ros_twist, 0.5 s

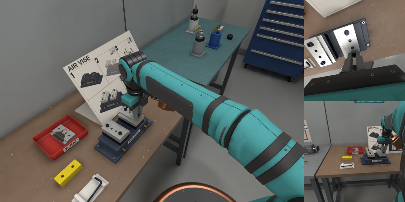R 394 -212 969, 1 -1 -100, -32 -95 0, 12. Camera 165 256 1525, 25 -69 -68, -94 -34 0

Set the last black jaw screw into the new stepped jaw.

twist: {linear: {x: 0.000, y: 0.001, z: 0.000}, angular: {x: 0.01, y: 0.01, z: 1.61}}
gripper: {position: 0.027}
